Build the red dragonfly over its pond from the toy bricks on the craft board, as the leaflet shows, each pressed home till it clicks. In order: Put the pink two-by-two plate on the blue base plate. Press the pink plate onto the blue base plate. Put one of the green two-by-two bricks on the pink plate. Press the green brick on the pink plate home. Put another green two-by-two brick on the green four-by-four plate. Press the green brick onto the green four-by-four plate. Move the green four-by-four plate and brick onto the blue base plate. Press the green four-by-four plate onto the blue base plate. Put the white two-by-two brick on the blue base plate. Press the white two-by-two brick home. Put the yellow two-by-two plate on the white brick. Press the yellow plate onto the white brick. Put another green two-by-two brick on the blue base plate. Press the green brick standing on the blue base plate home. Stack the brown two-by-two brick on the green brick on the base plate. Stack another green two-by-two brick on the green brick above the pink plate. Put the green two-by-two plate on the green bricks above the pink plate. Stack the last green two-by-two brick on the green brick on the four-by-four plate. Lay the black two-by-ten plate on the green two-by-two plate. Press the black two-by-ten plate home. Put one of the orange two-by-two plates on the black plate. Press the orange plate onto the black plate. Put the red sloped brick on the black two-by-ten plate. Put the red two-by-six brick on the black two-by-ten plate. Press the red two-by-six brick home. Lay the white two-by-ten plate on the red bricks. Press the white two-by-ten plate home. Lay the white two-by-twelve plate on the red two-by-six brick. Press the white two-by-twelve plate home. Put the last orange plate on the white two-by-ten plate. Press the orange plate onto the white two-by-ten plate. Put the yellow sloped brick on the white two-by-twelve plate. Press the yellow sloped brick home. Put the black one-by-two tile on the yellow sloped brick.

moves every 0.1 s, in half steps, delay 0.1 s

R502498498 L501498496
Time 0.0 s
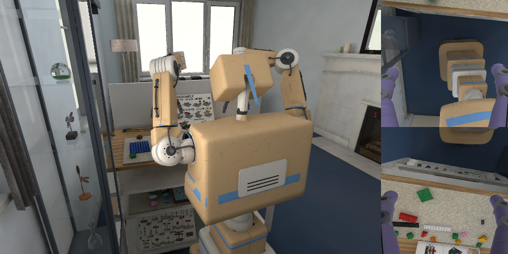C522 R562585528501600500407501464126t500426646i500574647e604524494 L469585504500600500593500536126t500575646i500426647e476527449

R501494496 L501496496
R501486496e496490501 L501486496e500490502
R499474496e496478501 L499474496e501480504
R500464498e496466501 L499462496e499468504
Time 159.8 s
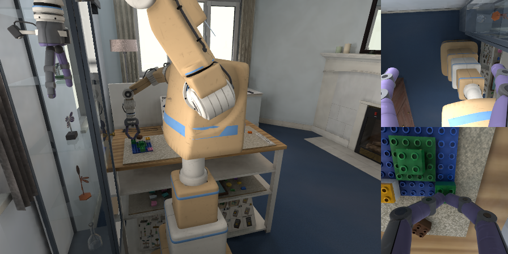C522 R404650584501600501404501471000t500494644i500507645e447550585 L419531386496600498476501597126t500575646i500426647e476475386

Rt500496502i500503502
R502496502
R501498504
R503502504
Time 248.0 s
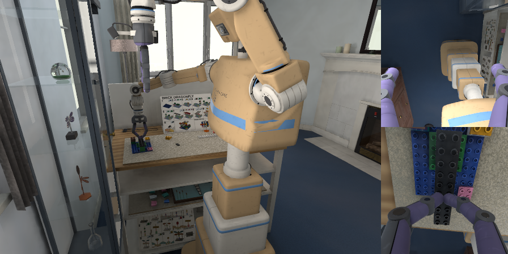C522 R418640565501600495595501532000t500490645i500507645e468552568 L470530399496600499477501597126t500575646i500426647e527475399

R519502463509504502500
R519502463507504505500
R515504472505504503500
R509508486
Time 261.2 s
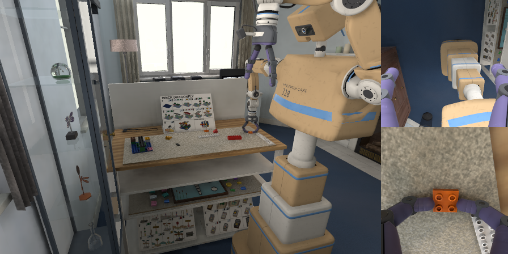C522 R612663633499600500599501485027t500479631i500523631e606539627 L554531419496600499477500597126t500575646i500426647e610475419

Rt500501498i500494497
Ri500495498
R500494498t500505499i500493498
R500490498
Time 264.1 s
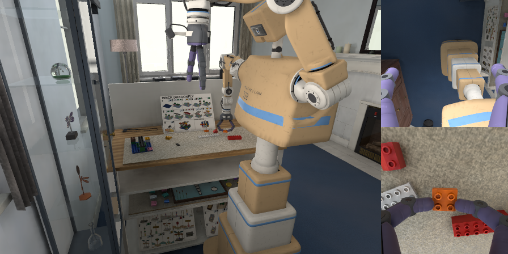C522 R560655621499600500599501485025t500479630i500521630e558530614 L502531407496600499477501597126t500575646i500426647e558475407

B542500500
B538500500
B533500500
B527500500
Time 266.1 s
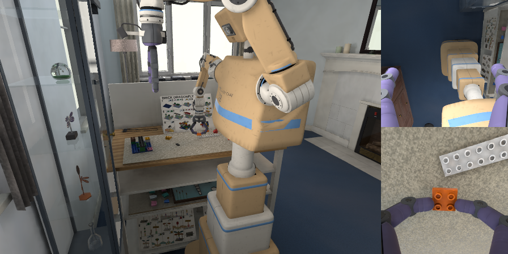C522 R510652601499600500600501494025t500479630i500521630e528530608 L475531400496600498477501597126t500575646i500426647e531475400

R400488441500490500500
R402488441502490500500
R402488443502488500500
R402486443500488500500
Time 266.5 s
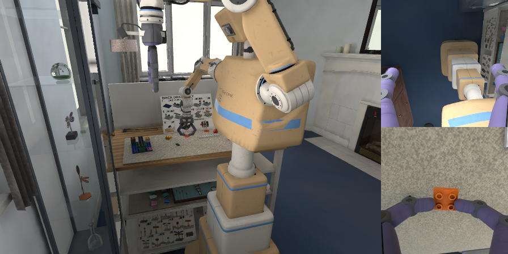C522 R489650589499600500600501502023t500480629i500520630e520538606 L475531400496600498477501597126t500575646i500426647e531475400

R402486443500488500500t500502499i500495498
R402484441500490500500t500502500i500496499
R400486441502490500500e416536452
R399486439502488500500
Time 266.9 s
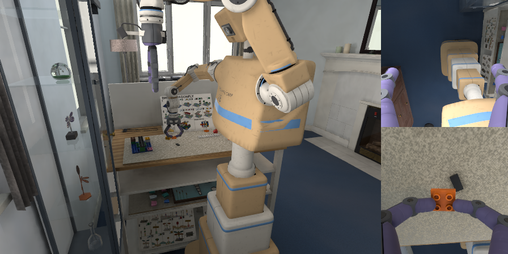C522 R468647578499600499599501511020t500481629i500518629e506548601 L475531400496600498477501597126t500575646i500426647e531475400

R402484443502488502500
R402486443500488502500
R405486444500488502500
R406486442502488500500t500503499i500495499
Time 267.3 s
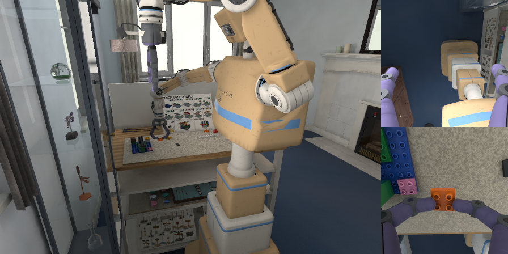C522 R446645566499600500598501519020t500481630i500518630e490553589 L475531400496600498477501597126t500575646i500426647e532475400

R416488450502490502500
R426490456500492502500
R447498470500494502500
R465504479
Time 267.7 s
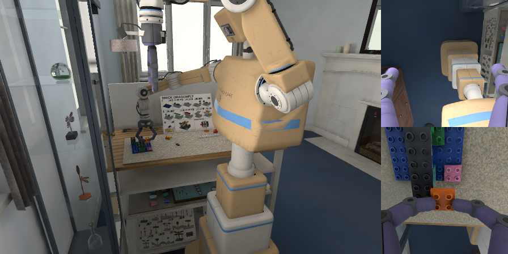C522 R428643555500600499597501526020t500481630i500517631e476555571 L475531400496600498477501597126t500575646i500426647e532475400

R485504489502498502500
hold
R502496500
hold
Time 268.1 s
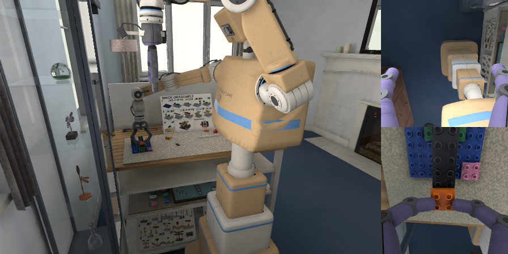C522 R423644552500600500596501528020t500481630i500517631e472555563 L475530400496600498477501597126t500575646i500426647e532475401

R504496499500500502500
hold
hold
hold
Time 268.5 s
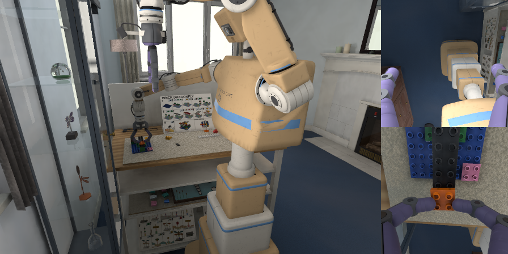C522 R423644552499600500596501528020t500481630i500517631e472555564 L475530400496600499477501597126t500575646i500426647e532475401

hold
hold
R505496497
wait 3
R509498492499506506500
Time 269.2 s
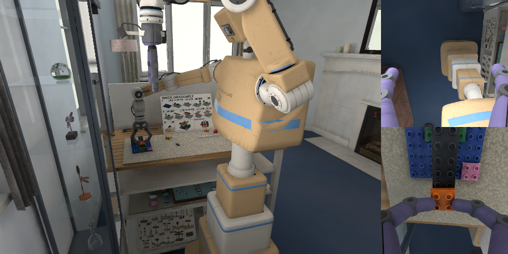C522 R423644552499600500596501528020t500481630i500517631e472555564 L475530400496600499477501597126t500575646i500426647e532475400

R510498488496512511500
R509500492498510509500
R505502497499504504500
hold
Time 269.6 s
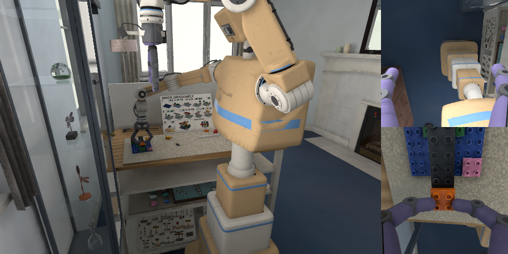C522 R424645551493600499597507522020t500481630i500517631e475556569 L475530401496600499477501597126t500575646i500426647e532475401

hold
hold
hold
hold
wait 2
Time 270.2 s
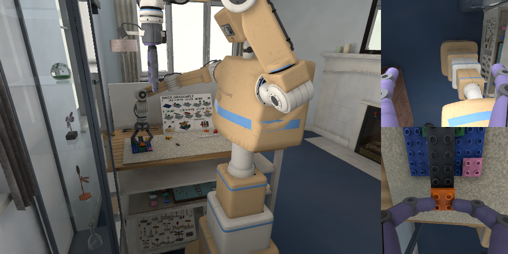C522 R424645551493600499597507522020t500481630i500517631e475557569 L475530400496600499477501597126t500575646i500426647e532475401

R502498500
R502500500500498500500
R504502497
R504502497
hold
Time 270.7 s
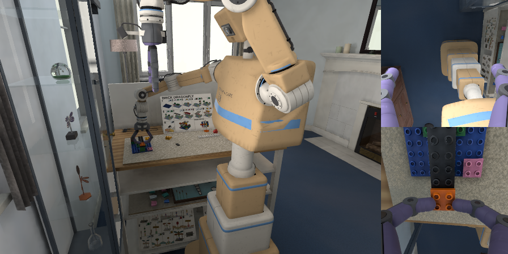C522 R424646551493600499597507523020t500481630i500517630e475557569 L475530400496600499477500597126t500575646i500426647e532475401

hold
R504500497
R502500498
R502500498500502500500
R504502497
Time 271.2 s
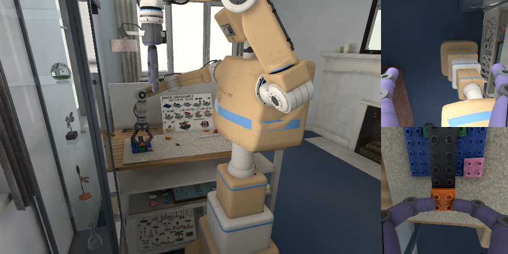C522 R423646551493600499597507523020t500481630i500518630e475557568 L475531400496600499477501597126t500575646i500426647e532475401

hold
hold
R502502491i500497499
R501502485500498500500t500501500i500499500
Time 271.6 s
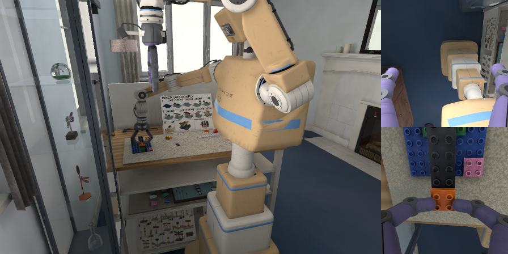C522 R423646551493600499597507522020t500481630i500518630e475557568 L475531400496600499477501597126t500575646i500426647e532475401

Rt500499500i500501500
R503500493t500496500i500503500
Rt500494500i500505500
R504498497t500491502i500508501
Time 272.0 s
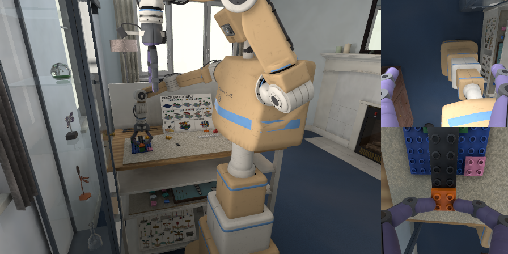C522 R423647549493600499597507523022t500480629i500519630e474557567 L475531400496600499477501597126t500575646i500426647e532475401

Rt500491502i500509501
Rt500495501i500505500
R504496497t500500499i500501500
R504494497t500499500i500502500
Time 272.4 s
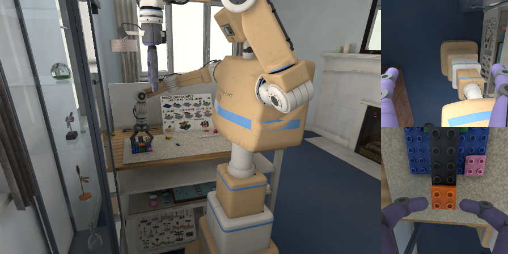C522 R423647549493600499597507523039t500471630i500527630e474557567 L475531400496600499477501597126t500575646i500426647e532475401

R504488497t500499500
R504480499500502502500
R504476499
R504480499500500500500
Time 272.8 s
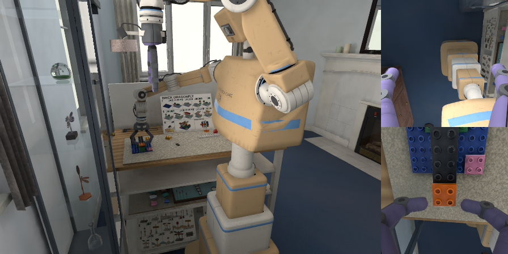C522 R423645549493600499597508522041t500471630i500528630e475557568 L475530400496600499477501597126t500575646i500426647e532475401

R504486497
hold
hold
hold
R504490499
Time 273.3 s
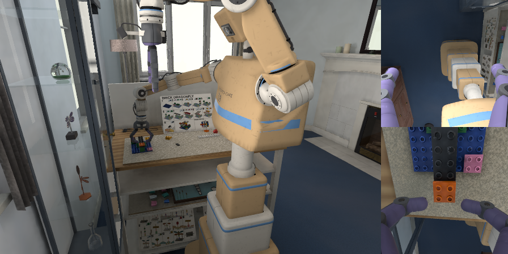C522 R423643549493600499597507523041t500471630i500529630e475555569 L475531400496600499477501597126t500575646i500426647e532475401

R504482499
R504474499
R504472497
R504482497
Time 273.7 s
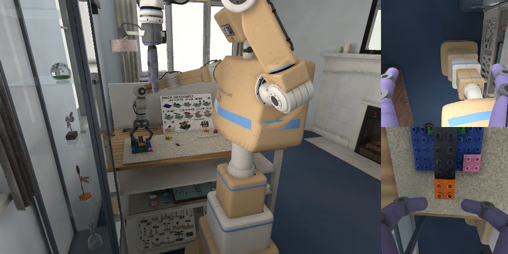C522 R423640549493600499597507523041t500471630i500529630e475554570 L475530400496600499477501597126t500575646i500426647e532475401

hold
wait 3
Rt500498502i500502502
Rt500491509i500512510
Rt500478515i500528516
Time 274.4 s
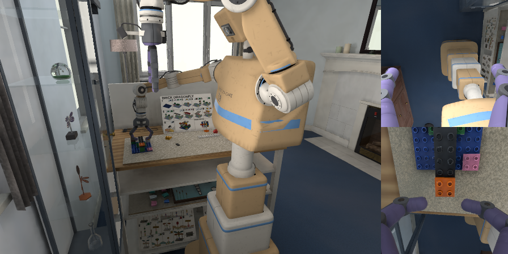C522 R423638549493600499597507523044t500469631i500530632e475553570 L475530400496600499477501597126t500575646i500426647e532475401

Rt500464514i500534514
Rt500466507i500528507
Ri500517501
Rt500491499i500509499
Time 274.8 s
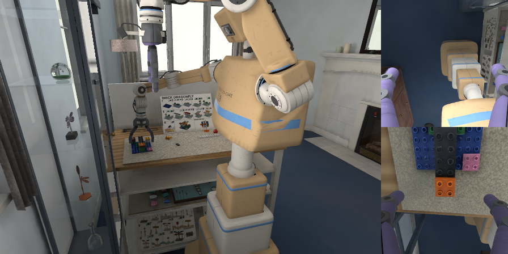C522 R423638549493600499597507523121t500430647i500567648e475553570 L475530400496600499477501597126t500575646i500426647e532475401

hold
Rt500499499
Rt500512500i500489500
hold
Rt500511499i500490499
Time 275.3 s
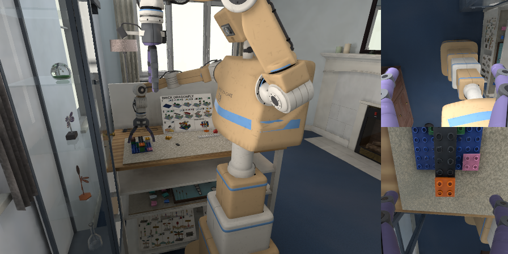C522 R423638549493600499597507523125t500429647i500570647e475553570 L475530400496600499477501597126t500575646i500426647e532475401

Rt500507499i500491499
Rt500506499i500490499
Rt500505500i500489500
Rt500506500i500488500
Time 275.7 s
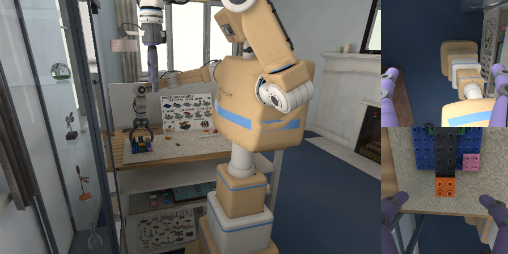C522 R423638549493600499597507523097t500442646i500556647e475553570 L475530400496600499477501597126t500575646i500426647e532475401

Rt500507500i500487500
Rt500508500i500488500
Rt500508500i500488500
Rt500508500i500488500
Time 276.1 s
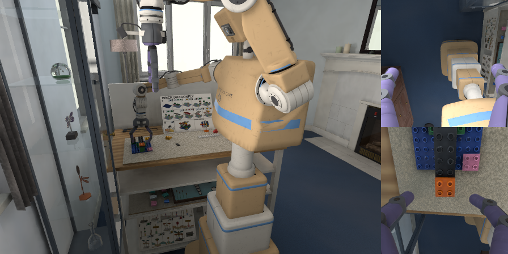C522 R423638549493600499597507523075t500450646i500541646e475553570 L475530400496600499477501597126t500575646i500426647e532475401

Rt500508500i500488500
Rt500508500i500488500
Rt500512500i500495500
Rt500512500i500495500
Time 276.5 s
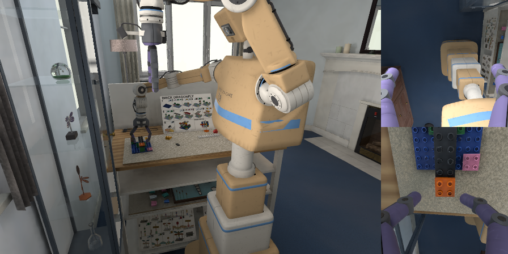C522 R423638549493600499597507523051t500460646i500528647e475553570 L475530400496600499477501597126t500575646i500426647e532475401

Rt500512500i500497500
Rt500502500i500495499
Rt500508498i500483495
Rt500503499i500497499
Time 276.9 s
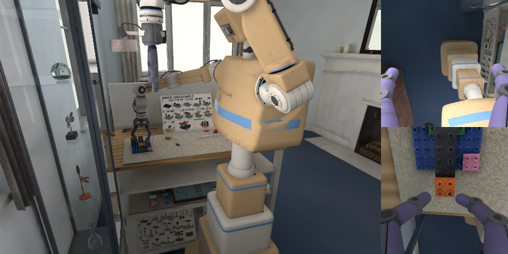C522 R423638549493600499597507523033t500473646i500523646e475553570 L475530400496600499477501597126t500575646i500426647e532475401

Rt500511497i500489496
Rt500501501i500508502
Ri500508503
Ri500509503
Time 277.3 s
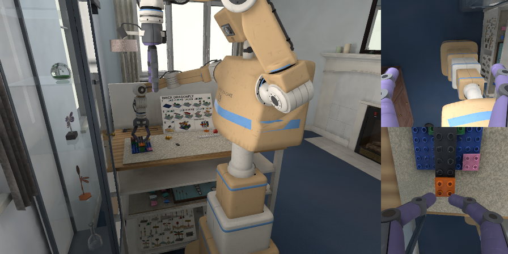C522 R423638549493600499597507523016t500481644i500513643e475553570 L475530400496600499477501597126t500575646i500426647e532475401

hold
hold
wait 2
R502494500
hold
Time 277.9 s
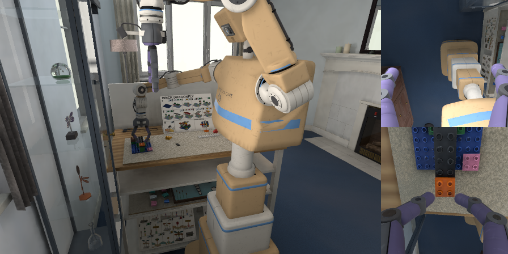C522 R423638549493600499597507523027t500478646i500522646e475553570 L475530400496600499477501597126t500575646i500426647e532475401

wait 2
Rt500504500i500495500
hold
Rt500504500i500495500
Rt500504500i500495500
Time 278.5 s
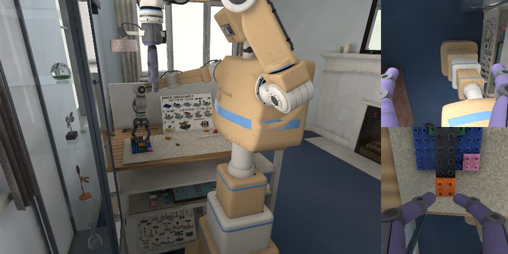C522 R423638549493600499597507523021t500481646i500519647e475553570 L475530400496600499477501597126t500575646i500426647e532475401

Rt500504500i500495500
Rt500504500i500495500
Rt500504500i500495500
Rt500502500i500499500
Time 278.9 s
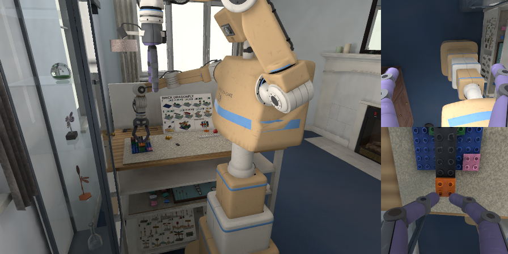C522 R423638549493600499597507523011t500486646i500513647e475553570 L475530400496600499477501597126t500575646i500426647e532475401

Rt500505498i500492497
Rt500502500i500498500
Rt500504498i500493497
Rt500508497i500487494
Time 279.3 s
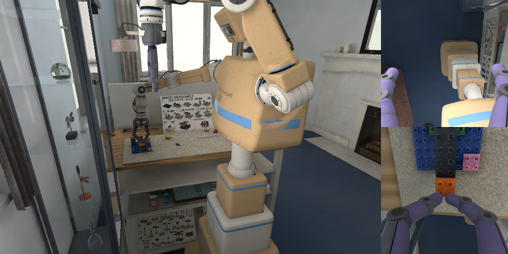C522 R423638549493600499597507523001t500490645i500508645e475553570 L475530400496600499477501597126t500575646i500426647e532475401

Rt500501500i500498500
Rt500503499i500495498
Rt500498501i500505502
hold
hold
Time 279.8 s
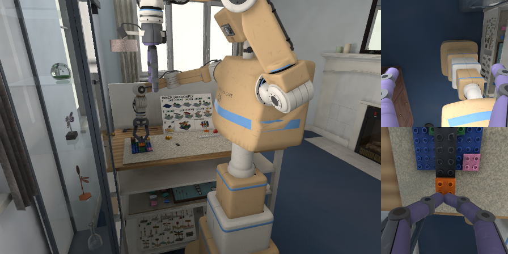C522 R423638549493600499597507523000t500491645i500507645e475553570 L475530400496600499477501597126t500575646i500426647e532475401

R502504500503494493500t500499501
R501512504503490487500
R500512502
R502510500
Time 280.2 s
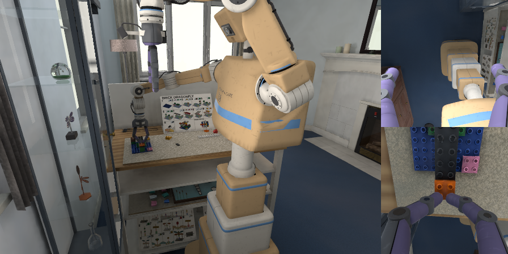C522 R423640550499600500596501527003t500489646i500510646e472553565 L475531400496600498477501597126t500575646i500426647e532475400

R504512501
R504514501i500500501
R504512501
R504506501t500503499i500499500
